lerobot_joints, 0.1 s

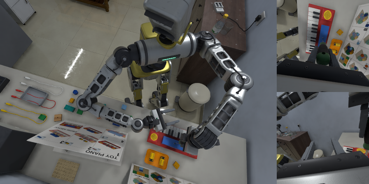R joints 41 53 -61 114 144 -36 95, 367 -18 216, 0 100 -6, 100 0 0, 54. L joints 101 3 -97 64 -77 89 114, 504 -22 220, 0 0 -100, 81 -58 0, 33. Torso joints 405. Base. Camera 478 -294 937, -37 16 -92, 27 96 6
{"right_j1.pos": 41.0, "right_j2.pos": 52.8, "right_j3.pos": -60.8, "right_j4.pos": 114.2, "right_j5.pos": 144.2, "right_j6.pos": -36.5, "right_j7.pos": 94.7, "right_grip.pos": 49, "left_j1.pos": 100.5, "left_j2.pos": 2.9, "left_j3.pos": -97.3, "left_j4.pos": 63.7, "left_j5.pos": -77.4, "left_j6.pos": 88.8, "left_j7.pos": 114.5, "left_grip.pos": 30, "t1.pos": 405.1, "forward.pos": 0.0, "left.pos": 0.0, "turn_left.pos": 0.0}

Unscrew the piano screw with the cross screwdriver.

{"right_j1.pos": 41.2, "right_j2.pos": 52.8, "right_j3.pos": -60.8, "right_j4.pos": 114.2, "right_j5.pos": 144.2, "right_j6.pos": -36.5, "right_j7.pos": 95.0, "right_grip.pos": 49, "left_j1.pos": 101.8, "left_j2.pos": 2.5, "left_j3.pos": -100.0, "left_j4.pos": 63.7, "left_j5.pos": -75.4, "left_j6.pos": 87.2, "left_j7.pos": 132.1, "left_grip.pos": 21, "t1.pos": 403.7, "forward.pos": -0.3, "left.pos": 0.0, "turn_left.pos": 0.0}
